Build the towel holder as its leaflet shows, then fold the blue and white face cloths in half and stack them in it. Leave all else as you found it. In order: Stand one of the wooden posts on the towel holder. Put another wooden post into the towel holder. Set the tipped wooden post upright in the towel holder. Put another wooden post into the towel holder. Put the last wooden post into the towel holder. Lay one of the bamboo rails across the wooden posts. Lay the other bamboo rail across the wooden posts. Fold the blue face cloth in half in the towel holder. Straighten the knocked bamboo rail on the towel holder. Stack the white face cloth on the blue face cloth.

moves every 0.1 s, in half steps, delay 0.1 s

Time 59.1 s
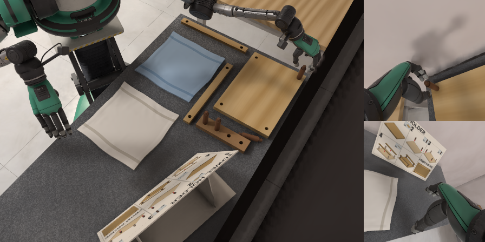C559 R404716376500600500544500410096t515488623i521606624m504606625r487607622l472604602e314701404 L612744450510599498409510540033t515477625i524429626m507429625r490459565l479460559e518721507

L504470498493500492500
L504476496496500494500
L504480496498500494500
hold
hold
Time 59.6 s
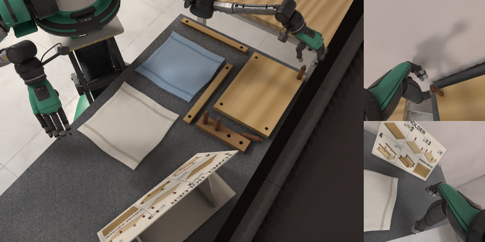C559 R404716376500600500544500410096t515488623i521606624m504606625r487607622l472604602e314701404 L613737449516599494410517539033t515477625i524429626m507429625r490460566l479461560e518721508

L500500502498500500500
hold
hold
Lt501500500
Lt515494500i501490501m500495501r500500501
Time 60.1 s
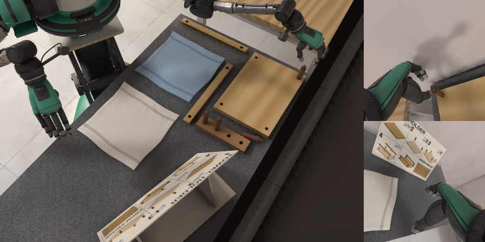C559 R404716376500600500544500410096t515488623i521606624m504606625r487607622l472604602e314701404 L613737449516598493410518539033t515477625i524429626m507429625r490460566l479461560e518721508

Lt540476493i502465497m500477504r499500517l500501504
Lt551456477i503440482m499444496r496473548l497492529
Lt538441461i502442474m498429480r492421547l487457544
Lt504438454i501463476m498444474r493401517l480422524
Lt486457467i500480483r496423488l483428502
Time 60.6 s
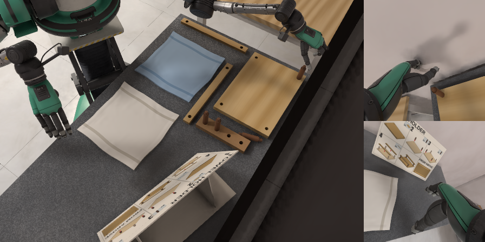C559 R404716376500600500545500410096t515488623i521606624m504606625r487607622l472604602e314701404 L612737449515599494409517539032t572417589i526372612m506369620r483393620l465425605e518721509

Lt488481486i500489490m499487491l493463490
Lt495499501i497500500m498494495r500490492l499490493
Lt499515510i492527515m498533508r501520512l500505503
Lt490529514i490560518m500576490r504566514l506535511
Lt477541509i494571513m502584464r507594482l515569494
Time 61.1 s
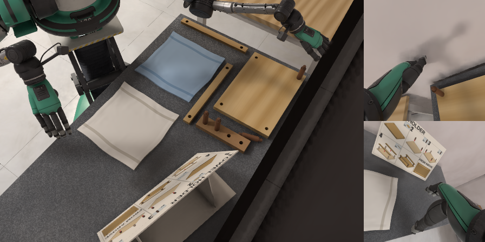C559 R404716376500600500544500410096t515488623i521606624m504606625r487607622l472604602e314701404 L613737449516598493410518539007t556404582i521382618m504382624r483371611l460388595e518721509

Lt469544497i499556501m502556452r506575454l516568467
Lt475530494i501529496r504535450l507541457
Li500510498l504511473
Lt494506498i500505499m500501494l504500493
L500502500t498502499l502500496
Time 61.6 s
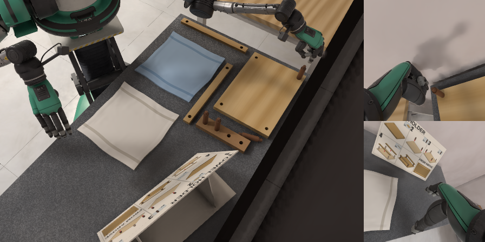C559 R404716376500600500544500410096t515488623i521606624m504606625r487607622l472604602e314701404 L613737449516598493410518539000t523453582i517448626m506456577r490459567l476462563e518721508

L496506502t498502499
L492510503r500500499
L492514505t499502499
L492516505
L492516505
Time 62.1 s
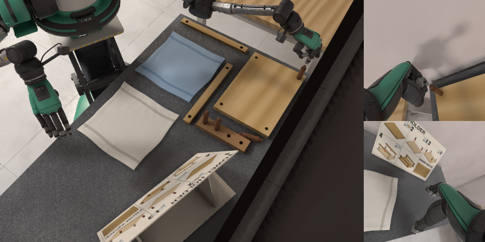C559 R404716376500600500544500410096t515488623i521606624m504606625r487607622l472604602e314701404 L612740450516598493410518539000t521456581i517452625m506456575r490459566l478462559e517723510

L494514502
L498510502
L498508500
hold
hold
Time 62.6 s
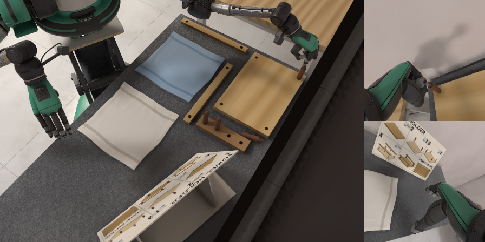C559 R404716376500600500544500410096t515488623i521606624m504606625r487607622l472604602e314701404 L611742450516598493410518539000t521456581i517452625m506456575r490459566l478462559e516725511

hold
L502500500
L502496500
L504494500i500501500
L506494500
L504498498
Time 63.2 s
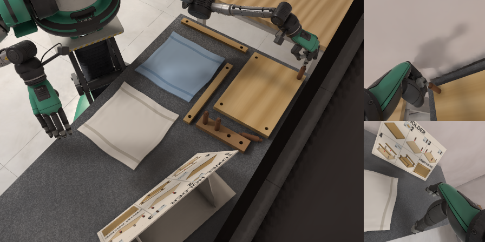C559 R404716376500600500544500410096t515488623i521606624m504606625r487607622l472604602e314701404 L611741450516598493410517539000t521456581i517452625m506456575r490459566l478462559e517724510

L502500498
L500504498
L500506500
hold
L500504502i500498501
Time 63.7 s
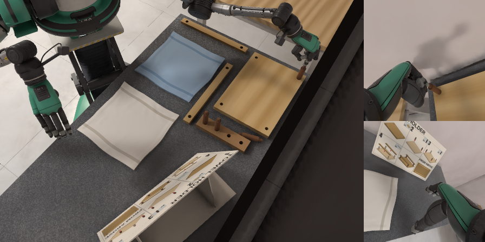C559 R404716376500600500544500410096t515488623i521606624m504606625r487607622l472604602e314701404 L612742449516598493410518539000t521456580i517454624m506456575r490459566l478462559e517724510

hold
L500504500
hold
hold
L502508500i499498501
L502512500
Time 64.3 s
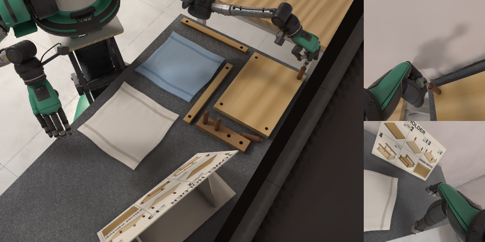C559 R404716376500600500544500410096t515488623i521606624m504606625r487607622l472604602e314701404 L612742449517598493410518539000t521456580i518453624m506456575r490459566l478462559e517724510

L500516500
L500520500
L502524500
L504528500
L502532500i499496501
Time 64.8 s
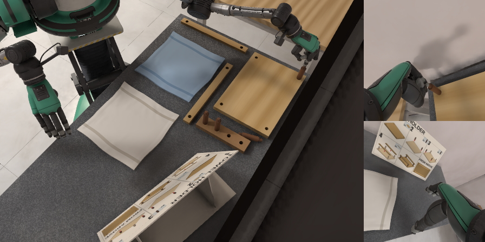C559 R404716376500600500544500410096t515488623i521606624m504606625r487607622l472604602e314701404 L612742449518598492410519539000t521456580i518454624m506456575r490459566l478462559e516724510

L502534500
L502536500
Li499496501
L502536500i499496501
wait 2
L502540500
L504544500
L504548500i499495502
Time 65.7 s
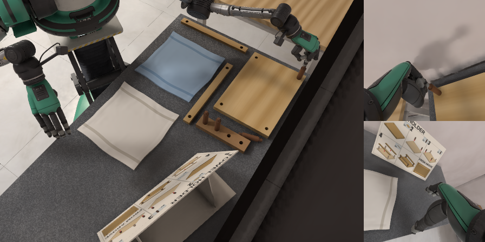C559 R403716376501600500544500410096t515488623i521606624m504606625r487607622l472604602e314701404 L612742449518598491410520538000t521457581i518455623m506456575r490459566l478462559e516725510

L502552498
L502558498i499494502
L502562500i498492502
L504564500507500508500i498491502
L504568498
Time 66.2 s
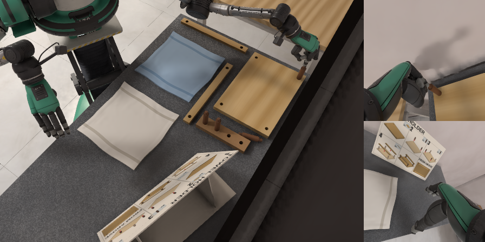C559 R403716377501600500544499410096t515488623i521606624m504606625r487607622l472604602e314701404 L612742449519598490410522538000t521457580i518455624m506456575r490459566l478462559e516725510

hold
hold
L504558498i498491503
L504550498
L504542498i498490502
L502532500
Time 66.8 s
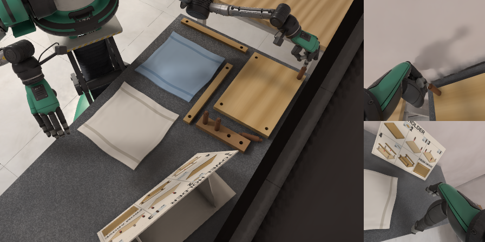C559 R403716376501600500544500410096t515488623i521606624m504606625r487607622l472604602e314701404 L612742449519598491410521538000t521456580i517451625m506456575r490459566l478462559e516725510

L502522502
L502510502i499495501
L500498502
L496486502
L488476507502500504500
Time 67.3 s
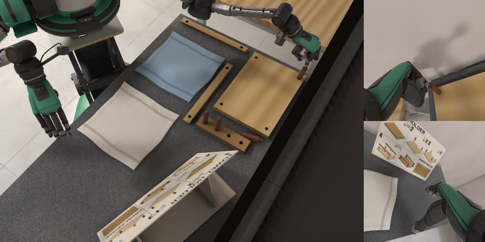C559 R404716376500600500544500410096t515488623i521606624m504606625r487607622l472604602e314701404 L612742449516598493410517539000t521456580i517449625m506456575r490459566l478462559e517724510

L483470511502500506500i500501500
L477474514505500510500i500502499
L477482514505500512500i500502499
L481488511505500510500
L485492509505500508500
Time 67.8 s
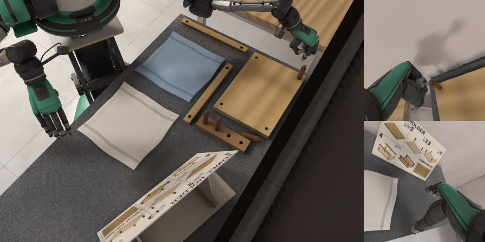C559 R404716376500600500544500410096t515488623i521606624m504606625r487607622l472604602e314701404 L607736452509599496409510539000t521456580i517452624m506456575r490459566l478462559e518722511

L490496505
hold
hold
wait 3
L500502500
hold
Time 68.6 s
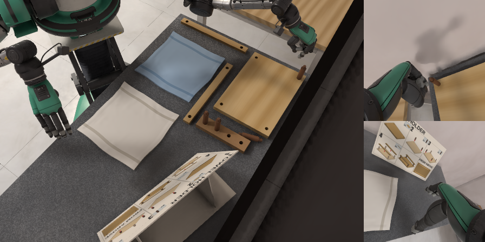C559 R404716376500600500544500410096t515488623i521606624m504606625r487607622l472604602e314701404 L605735453507600498408507539000t521456580i517452624m506456575r490459566l478462559e518722511

hold
hold
Lt500499502i500497501
Lt499502517i499483504m500499511
Lt496519538i501463504m499488532
Lt495542541i504454501m499459547l500499500
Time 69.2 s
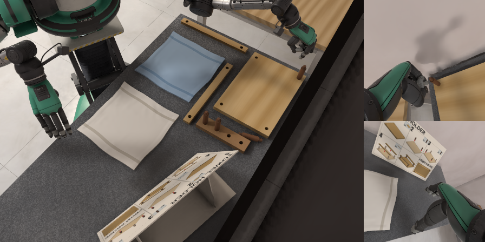C559 R404716376500600500544500410096t515488623i521606624m504606625r487607622l472604602e314701404 L605735453507600498408507539000t520458598i516435628m506456587r490459566l478462559e518722511

Lt495552526i506463497m500445539l501499500
Lt497538508i506476495m501450519
Lt499520499m501472503
Lt500508498m501488499
hold
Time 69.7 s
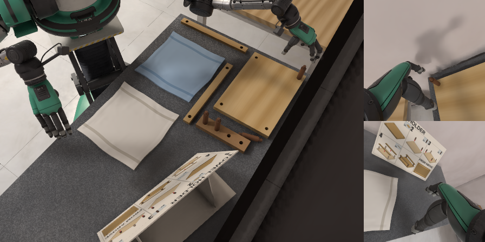C559 R404716376500600500544500410096t515488623i521606624m504606625r487607622l472604602e314701404 L605735453507600498408507539096t515510624i523399626m506396625r490459566l479461559e518722511

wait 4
Lt500495501i501498499m500502500
Lt500489501i501504499m500507500
Lt500484501i500509499m500513500
Lt500486500i500508499m500513500
Lt499487500i500509499m500512500
